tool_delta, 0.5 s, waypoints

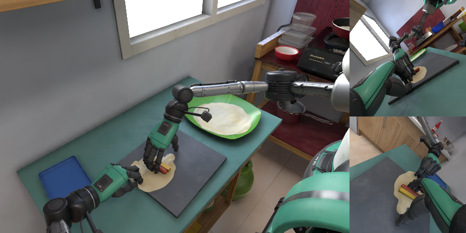R -28 582 474, 0 100 0, -61 0 -79, 95, tips 15 -8 124, 21 101 125, 4 102 125, -13 102 121, -27 100 105. L -114 577 379, 40 79 47, -51 62 -60, 0, tips 15 -43 123, 24 -56 125, 6 -56 124, -10 -42 58, -21 -41 52. Base. Camera 611, 0 65 76, 100 0 0

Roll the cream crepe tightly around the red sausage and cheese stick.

R501510496507500498488t500506500i500493501m500492500r500490500l500493504 L500500500511500500500t501498500i499502499m500500500r500500501l500500500 B500500500
